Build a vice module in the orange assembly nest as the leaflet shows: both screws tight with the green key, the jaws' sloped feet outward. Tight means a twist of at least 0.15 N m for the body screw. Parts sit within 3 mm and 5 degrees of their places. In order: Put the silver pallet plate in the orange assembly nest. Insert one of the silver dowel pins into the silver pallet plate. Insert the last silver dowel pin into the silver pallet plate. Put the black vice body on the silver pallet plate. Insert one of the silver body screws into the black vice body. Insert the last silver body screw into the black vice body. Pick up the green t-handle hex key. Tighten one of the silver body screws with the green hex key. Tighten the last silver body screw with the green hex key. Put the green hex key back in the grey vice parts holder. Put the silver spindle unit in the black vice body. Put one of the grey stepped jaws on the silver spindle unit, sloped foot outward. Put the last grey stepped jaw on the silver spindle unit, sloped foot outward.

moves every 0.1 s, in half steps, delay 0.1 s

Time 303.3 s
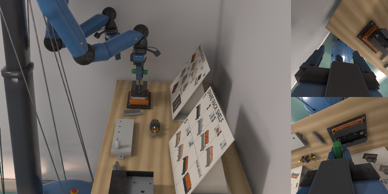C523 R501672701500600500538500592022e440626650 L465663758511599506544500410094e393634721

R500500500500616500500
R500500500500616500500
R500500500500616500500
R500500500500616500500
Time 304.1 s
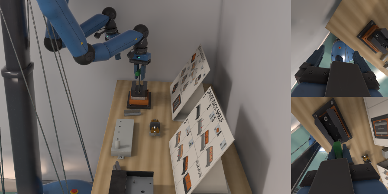C523 R501672701500600500589499454022e440626650 L465663758511599506544500410094e393634721

R500500500501616502500
R500500500500616500500
R500500500500616500500
R500500500500616500500
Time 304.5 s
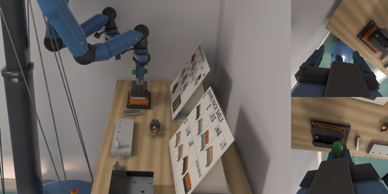C523 R501672701500600500521500402022e440626650 L465663758511599506544500410094e393634721

R499500498500616500500
R497500500502614499500
R498500501500616500500
R500500500500616500500
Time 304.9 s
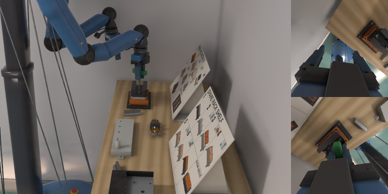C523 R501672701500600500430500429022e440626650 L465663758511599506544500410094e393634721

R500500500500616500500
R500500500500616500500
R498500501500608500500
R500500500502566499500
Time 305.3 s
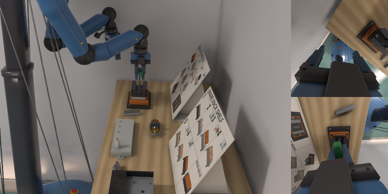C523 R501672701500600500400500507022e440626650 L465663758511599506544500410094e393634721

R500500500502522499500
hold
hold
R500490500500494500500
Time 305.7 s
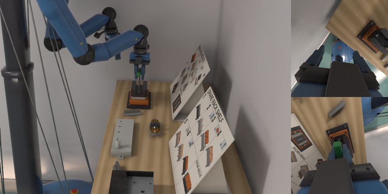C523 R501672701500600500401500517022e440626650 L465663758511599506544500410094e393634721

R500482500500482500500
R500484500500444500500
R500492500500404500500
R500496500500388500500
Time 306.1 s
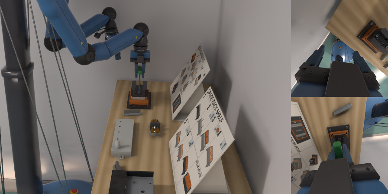C523 R501670701500600500401500486022e440626650 L465663758511599506544500410094e393634721

R500498500500388500500
R500500500500386500500
R500500500500386500500
R500500500498386501500
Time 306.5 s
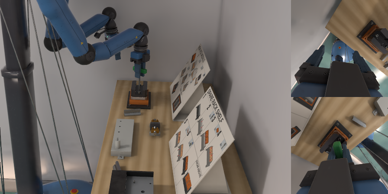C523 R501670701500600500456500410022e441626650 L465663758511599506544500410094e393634721

R500498500498386501500
R498498501500384500500
R497500500500384500500
R499500498500386500500
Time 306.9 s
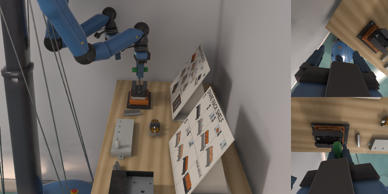C523 R501670701500600500541500409022e441625651 L465663758511599506544500410094e393634721

R500500500500386500500
R500500500500386500500
R500498500500386500500
R500498500500386500500
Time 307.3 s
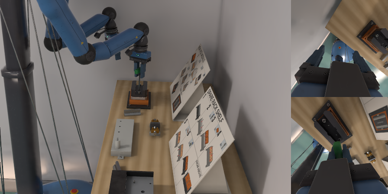C523 R501670701500600500593500462022e441625651 L465663758511599506544500410094e393634721

R500498500500386500500
R498500501500384500500
R498500501502384499500
R499500498502386499500
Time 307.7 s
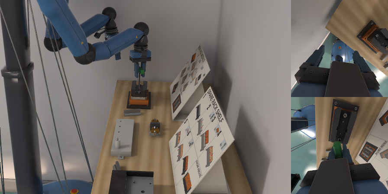C523 R500670701500600500583500556022e441626650 L465663758511599506544500410094e393634721

R499498498500386500500
R500498500499386498500
R500498500500386500500
R500500500500384500500
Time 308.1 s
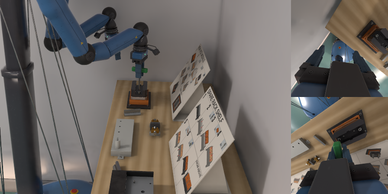C523 R500670701500600500521500598022e440626650 L465663758511599506544500410094e393634721

R500502500500394500500
R499512498500434500500
R500518500500476500500
R500512500
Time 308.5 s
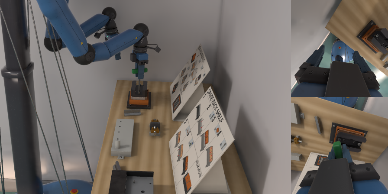C523 R500671701500600500460500592022e440626650 L465663758511599506544500410094e393634721

hold
hold
R500500500500548500500
R500500500500598500500
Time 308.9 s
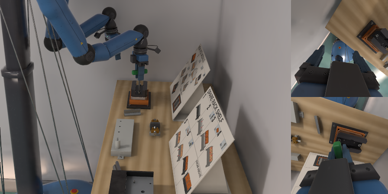C523 R500672701500600500464500593022e440626650 L465663758511599506544500410094e393634721

R500500500500616500500
R500500500500616500500
R500500500500616500500
R500500500500616500500
